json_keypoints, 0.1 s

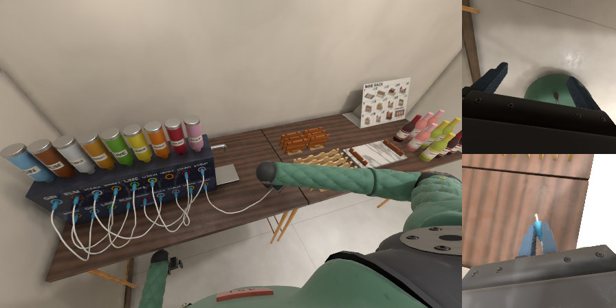R 537 -373 888, 19 -47 -86, -93 -37 0, 12. L 439 242 429, 0 0 -100, 0 -100 0, 110. Base. Camera 134 -26 1609, 66 -19 -72, -28 -96 0
{"right": {"points": [514.7, -316.8, 991.3, 552.1, -367.0, 887.6, 522.0, -378.9, 887.6]}, "left": {"points": [439.8, 242.0, 549.2, 439.5, 177.3, 429.1, 439.5, 307.3, 429.3]}, "base": [0.0, 0.0, 0.000]}

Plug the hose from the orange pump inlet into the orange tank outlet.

{"right": {"points": [511.7, -299.3, 1019.9, 550.0, -348.5, 916.9, 532.5, -358.1, 916.9]}, "left": {"points": [440.0, 242.0, 549.1, 439.7, 177.2, 429.1, 439.7, 307.2, 429.2]}, "base": [-0.1, 0.1, 0.000]}
